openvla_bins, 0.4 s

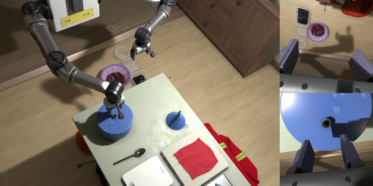R -135 77 1472, -10 51 86, -84 42 -34, 50. L 0 -243 1763, -9 51 86, -84 42 -34, 94. Base. Camera 2227, 9 -51 -86

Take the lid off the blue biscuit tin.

129 131 130 128 128 128 136 128 128 128 128 128 128 255 128 128 128
